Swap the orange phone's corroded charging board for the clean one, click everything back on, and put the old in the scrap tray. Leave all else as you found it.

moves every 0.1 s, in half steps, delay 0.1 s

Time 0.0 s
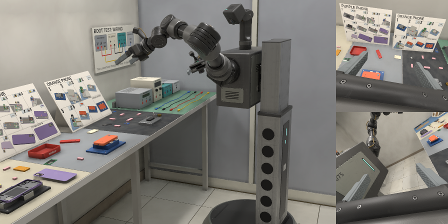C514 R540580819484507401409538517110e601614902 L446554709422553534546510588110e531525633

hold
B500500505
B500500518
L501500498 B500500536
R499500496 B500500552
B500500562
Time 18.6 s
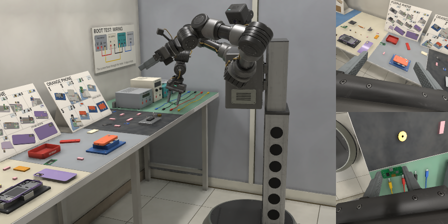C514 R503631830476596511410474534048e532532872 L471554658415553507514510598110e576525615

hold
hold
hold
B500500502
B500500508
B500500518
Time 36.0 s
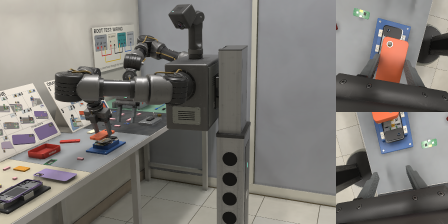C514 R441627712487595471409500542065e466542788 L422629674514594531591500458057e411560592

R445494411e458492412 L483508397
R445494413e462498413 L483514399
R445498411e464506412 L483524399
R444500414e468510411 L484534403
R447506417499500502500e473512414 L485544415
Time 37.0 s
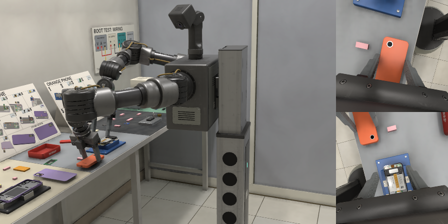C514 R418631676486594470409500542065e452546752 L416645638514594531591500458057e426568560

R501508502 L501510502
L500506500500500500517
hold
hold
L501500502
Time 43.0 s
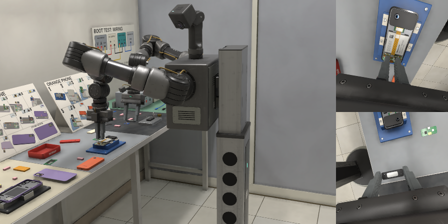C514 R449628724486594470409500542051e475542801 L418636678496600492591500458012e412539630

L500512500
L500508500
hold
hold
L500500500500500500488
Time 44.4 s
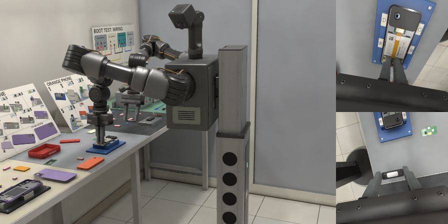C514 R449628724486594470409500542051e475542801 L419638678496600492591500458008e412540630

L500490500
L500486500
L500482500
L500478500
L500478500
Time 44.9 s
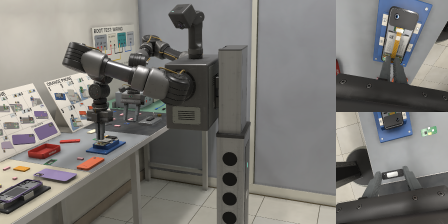C514 R449628724486594470409500542051e475543801 L419634678496600492591500458008e413537629

L500482500
L500490500
hold
hold
L483500498
L464502497
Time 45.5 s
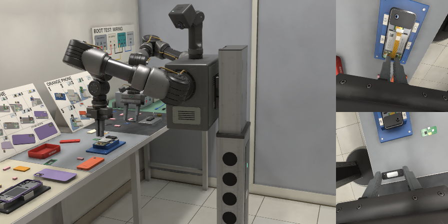C514 R449628724486594470409500542051e475542801 L418632678496600492591500458008e413536628

L439510496
L418520495
L409536493
L415550494501502502500e490534509
L439554496
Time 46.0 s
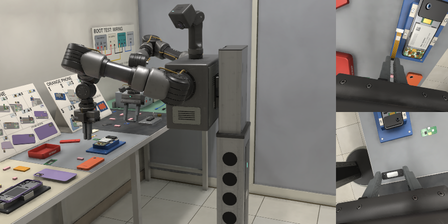C514 R449628724486594470409500542051e475542801 L400637676497600492591500458008e411542628

L466548499
L488536501
L498522501
L502514499
L502508499500500500515
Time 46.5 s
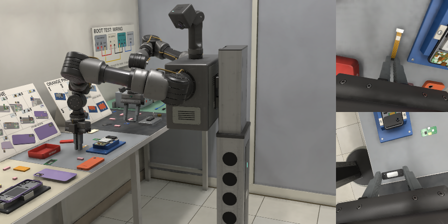C514 R449628724486594470409500542051e475542801 L393647676496600493590501457008e410548629

L500504500500500500512
hold
hold
hold
hold
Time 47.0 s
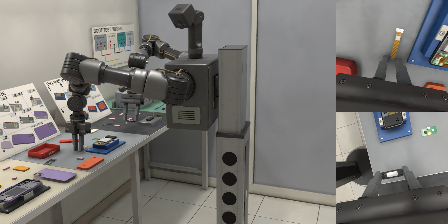C514 R449628724486594470409500542051e475543801 L393648676496600493590501457020e409548629

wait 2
L500486500502500499500
L504472501506500498500
L520458499513500494500
L541450499522500488500
L560446498529500486500
L574448497531500483500
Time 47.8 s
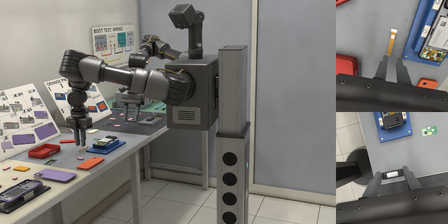C514 R449628724486594470409500542051e475543801 L397640676500600501590501457020e410544621

L581454495533500483500
L579466495531500483500
L562486498525500487500
L537502500518500489500
L517512502
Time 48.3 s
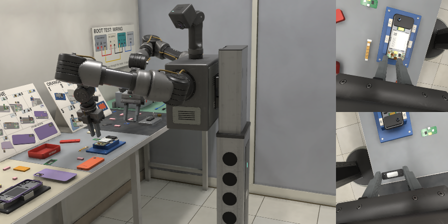C514 R449627724486594470409500542051e475543801 L416630675512596527590501457020e412545597

L506514500
hold
hold
L500500500
hold
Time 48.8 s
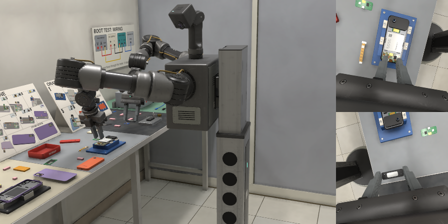C514 R449628724486594470409500542051e475542801 L418633675514594531590500457020e412548595

L500502500
L500514500500498500500e499500498
L500526500
L500528500
R500500500 L500520500
L500514500
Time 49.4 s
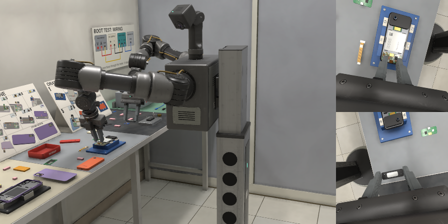C514 R449628724486594470409500542051e475543801 L418637675514594531591500458020e411551596

L500508500
hold
hold
L500500500502500499480
hold
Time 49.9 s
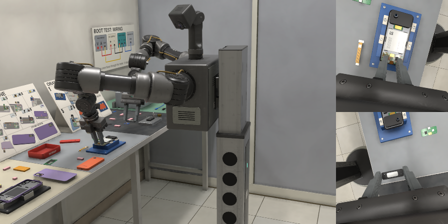C514 R449628724486594470409500542051e475543801 L418639675514594531591500458020e411552596

L500500500500500500500
hold
hold
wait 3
L500498500
L500496500
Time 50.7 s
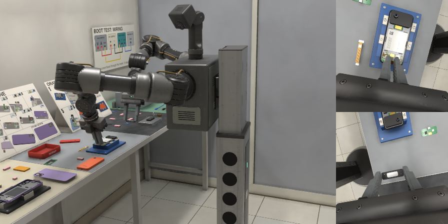C514 R449628724486594470409500542051e475543801 L418639675514594531591500458008e411552595

L500494500
L500490500
L500486500
L500484500
L500478500
L502474499
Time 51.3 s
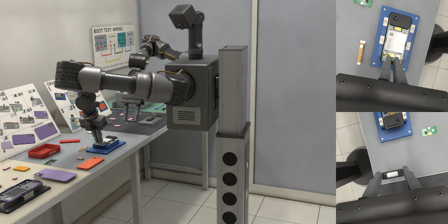C514 R449628724486594470409500542051e475543801 L418636675514594531591500458008e411550595

L502476499
L500480500
L500488500
hold
hold
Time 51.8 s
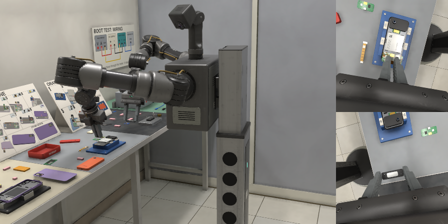C514 R449628724486594470409500542051e475543801 L418631675514594531591500458008e412547594

L486498493
L469498484
L445502473
L428508464
L412516458500498500500
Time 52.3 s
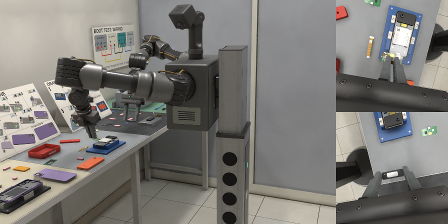C514 R449628724486594470409500542051e475543801 L410631671514594531591500458008e413547592

L407526457
L414542459
L426552464e492526508
L450554476e492526508
L474546488e494520508
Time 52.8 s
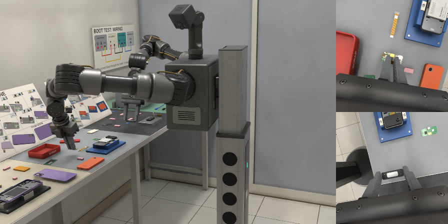C514 R449628724486594470409500542051e475543801 L388641661515594531591499459008e412553590

L493534496
L498520501
L501512502
L500508500500500500515
L500504500500500500512
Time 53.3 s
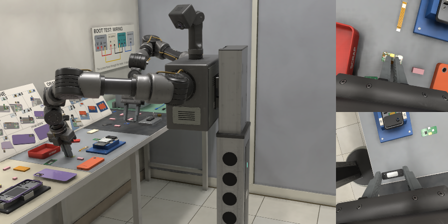C514 R449628724486594470409500542051e475543801 L386648660514594531591500459011e411557592

hold
hold
hold
hold
L500484500
L502466501
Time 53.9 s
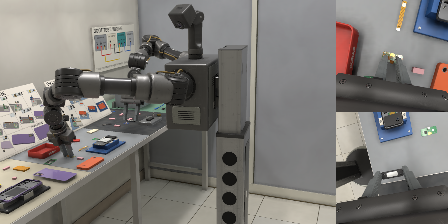C514 R449628724486594470409500542051e475543801 L386647660514594531591500459020e411556592

L506444515499500504500
L511432534497500511540
L519436563497500521500
L525452586500498529500
L532468601502498531500
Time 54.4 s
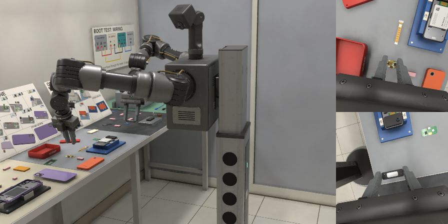C514 R449628724486594470409500542051e475543801 L390632672501595530591512459036e412547596

L532478603500498525500
L535486605494498516500
L539492606488498508500e499472633
L542500603481498497500e509476649
L544508600474498488500
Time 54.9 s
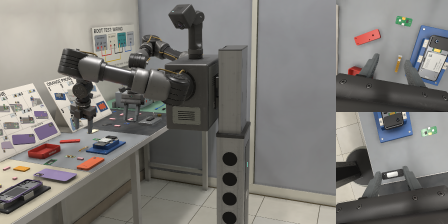C514 R449628724486594470409500542051e475543801 L398629696489596525589521460060e410542617

L544520594471498483500
L539530583473500485500
L529540561479500491500
L518544535484500496500
L508536512
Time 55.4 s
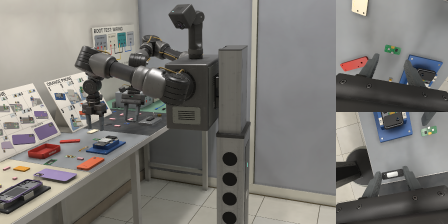C514 R449628724486594470409500542051e475543801 L408637717500600501591500458060e419546659

L501524502
hold
L501502502
L501500502
hold
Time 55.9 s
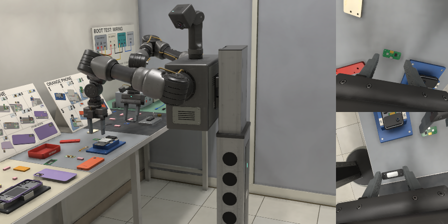C514 R449628724486594470409500542051e475543801 L408641718500600500591500458060e419548661

hold
L499512498
L499524498
L499532498
L500530500
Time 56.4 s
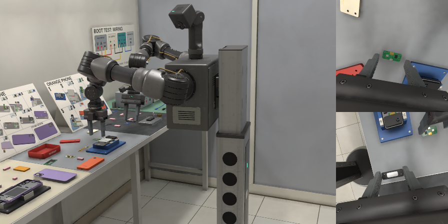C514 R449628724486594470409500542051e475543801 L408645717500600500591500458060e419551661

L500522500
L500516500
L500508500
L500506500
hold
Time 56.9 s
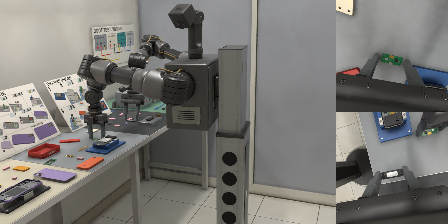C514 R449628724486594470409500542051e475543801 L408648717500600500591500458060e418554662

L500504500498502501497
hold
L500504500500500500500
L500504500500500500497
hold
L500504500500500500497
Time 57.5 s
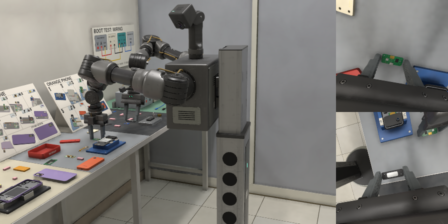C514 R449628724486594470409500542051e475543801 L408648717500600500590500457055e419554662

hold
L500504500500500500497
hold
L500504500500500500497
hold
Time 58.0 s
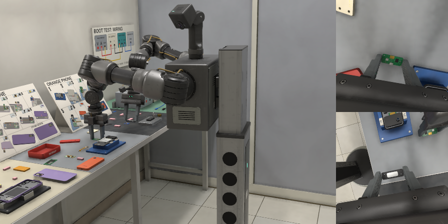C514 R449628724486594470409500542051e475543801 L408648717500600500591500458048e419554662

hold
hold
hold
L500498500500500500490
L500492500500500500490
L500480500500500500490
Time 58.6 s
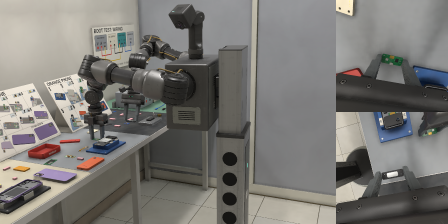C514 R449628724486594470409500542051e475543801 L408648717500600500591500457048e419553662

L500470500
L500468500
L502472499
L499482498
hold
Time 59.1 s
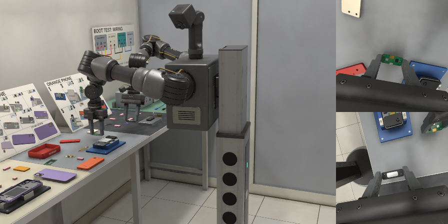C514 R449628724486594470409500542051e475543801 L408641717500600500591500457048e419549661

L500500500
hold
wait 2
L502490491501500502500
L504478478503500503500
L509462462508500508500
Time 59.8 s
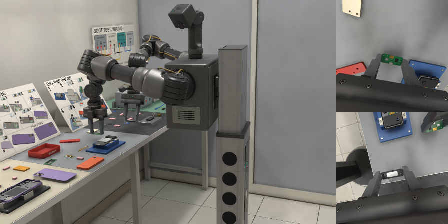C514 R449628724486594470409500542051e475543801 L408640716499600500590501457048e418547658

L511454447512500513500
L511450435518500520500
L513452426518500522500
L517460417514500515500
L523472409505500503500e498468407
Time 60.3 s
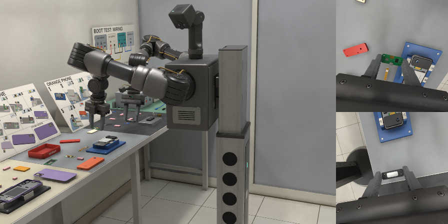C514 R449628724486594470409500542051e475543801 L411628701484598514589520459048e413537633

L526488404491500490500
L527506408480500480500
L523528423479500477500
L517546441480500479500
L510550466488500485500
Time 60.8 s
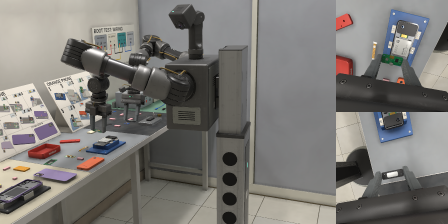C514 R449628724486594470409500542051e475543801 L417629679495600505590507458048e412537620

L505542486494500493500
L501530496
L500518500
hold
hold
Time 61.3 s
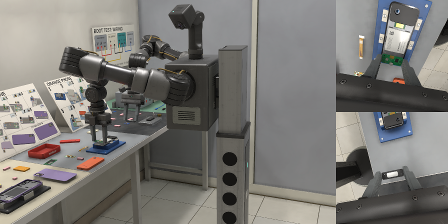C514 R449628724486594470409500542051e475543801 L418638676500600500590500457048e411542621

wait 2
L502502501
L502504501499498498500
L502506501
L502506499
L502506499
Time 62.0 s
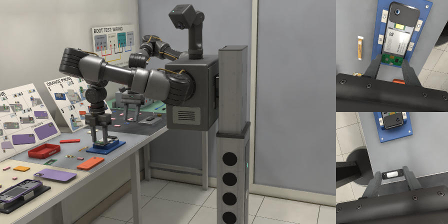C514 R449628724486594470409500542051e475543801 L418639676501600500591500458048e410543621

L500506500
L500508500
L500506500
L500504500
hold
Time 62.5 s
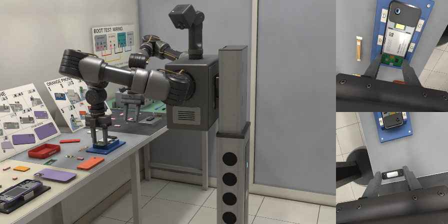C514 R449628724486594470409500542051e475543801 L418640676500600500591500458048e410544621

hold
L502498501
hold
hold
hold
L502498499500500500515
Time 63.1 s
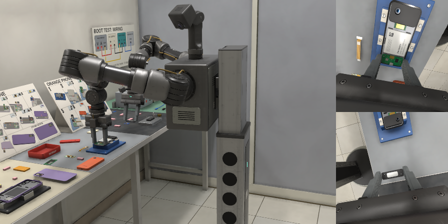C514 R449628724486594470409500542051e475543801 L418640676500600500591500458048e410544622

L502498499500500500508
hold
hold
L498500501
hold
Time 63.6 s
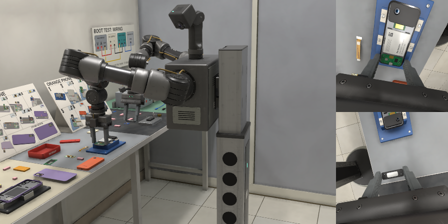C514 R449628724486594470409500542051e475543801 L418640676500600500591500458056e410544622

hold
hold
L501484502502500499500
L495468503506500498464
L471464514515500494500
L443470528525500487500
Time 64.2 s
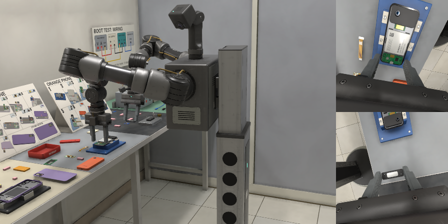C514 R449628724486594470409500542051e475543801 L417636677501600503591500458046e411542618

L421492536531500483500e493528452
L413514538533500485500e491542465
L433532528528500488500
L460540519521500492500
L486534508512500497500
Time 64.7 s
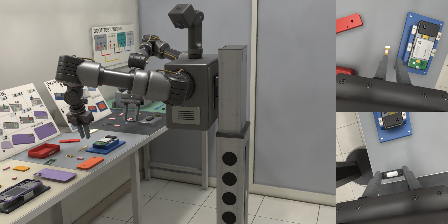C514 R449628724486594470409500542051e475543801 L399637685513595527591499458020e409551609

L497524503
L500510500502500499500
hold
L500500500
hold
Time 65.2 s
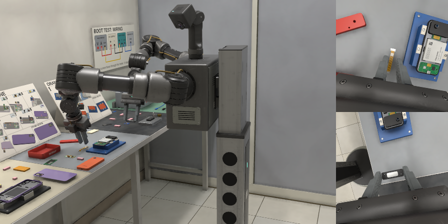C514 R449628724486594470409500542051e475543801 L398641685515594531591500458020e408554609

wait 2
L502512499
L502524499
L500526500
L500520500
L500512500
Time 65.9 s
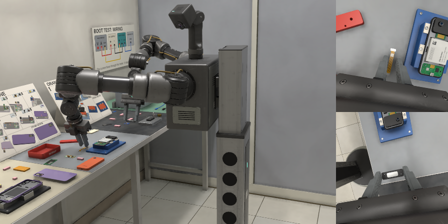C514 R449628724486594470409500542051e475543801 L398646685515594531591500458020e408557609

L500506500
hold
hold
L500500500501500502480
hold
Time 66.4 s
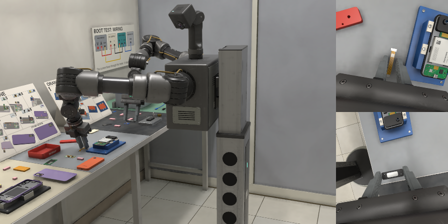C514 R449628724486594470409500542051e475543801 L398647685514594531591500458020e408558609

L500500500500500500500
hold
hold
hold
L502494499
L502488499
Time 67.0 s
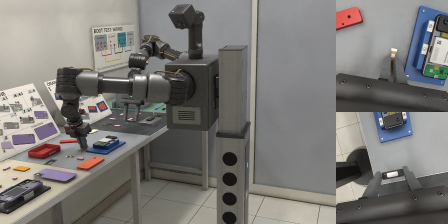C514 R449628724486594470409500542051e475543801 L398647685514594531591500458008e408558609

L500478500
L500470500
L500468500
L500472500
L500482500
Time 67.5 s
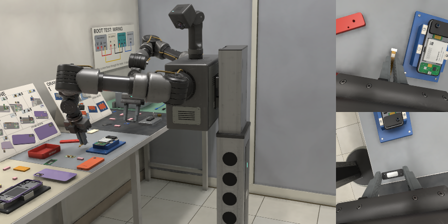C514 R449628724486594470409500542051e475543801 L398641685514594531591500458008e408554608

hold
hold
hold
L509490502
L521480501
L536466503
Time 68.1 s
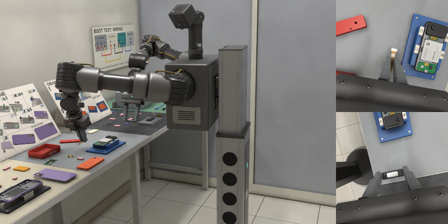C514 R449628724486594470409500542051e475543801 L399638686514594531591500458008e409552607

L552460502
L571460503
L582468505
L580490505e503486503
L568516505499502498500
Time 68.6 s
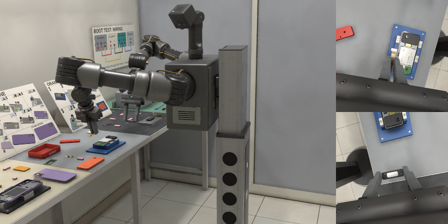C514 R449628724486594470409500542051e475543801 L416629687513594531591501458008e410547605

L540530504
L517532502
L504524499500500500500
L499516498
L500508500
